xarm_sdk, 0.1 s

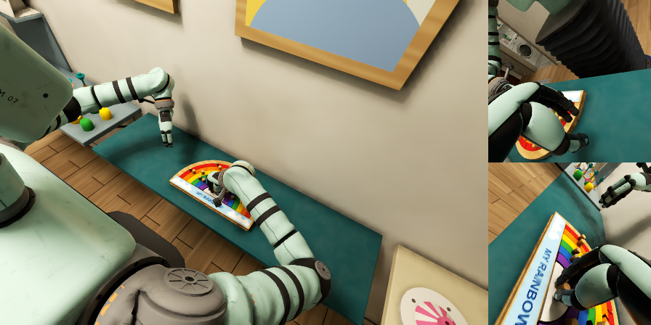R 419 -27 34, 2 1 -100, 29 96 2, 6, tips 13 29 105, 20 46 105, 5 51 106. L 462 214 100, 0 0 -100, 64 77 0, 26, tips 13 -20 104, 20 -58 106, 6 -59 105. Base. Camera 70 -300 707, 58 29 -76, 53 -85 8
right.set_servo_cartesian([419.3, -26.6, 34.2, 178.9, 0.9, 163.4])
right.set_gripper_position(68)
right.move_thumb(12.8, 29.2, 104.6)
right.move_index(20.4, 45.9, 105.1)
right.move_middle(4.6, 50.6, 105.8)
left.set_servo_cartesian([461.9, 213.6, 99.9, -179.9, -0.2, 140.0])
left.set_gripper_position(273)
left.move_thumb(12.7, -19.9, 104.3)
left.move_index(20.2, -58.3, 105.5)
left.move_middle(5.6, -58.5, 105.2)
base.move(0.0, 0.0, 0.0)

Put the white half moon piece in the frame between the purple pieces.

right.set_servo_cartesian([419.3, -26.6, 34.1, 178.9, 0.9, 163.4])
right.set_gripper_position(157)
right.move_thumb(12.8, 23.6, 104.6)
right.move_index(20.4, 52.8, 105.1)
right.move_middle(4.6, 56.0, 105.7)
left.set_servo_cartesian([462.0, 213.6, 99.9, -179.9, -0.2, 140.0])
left.set_gripper_position(270)
left.move_thumb(12.7, -20.3, 104.3)
left.move_middle(5.6, -58.2, 105.2)
base.move(0.0, 0.2, 0.0)
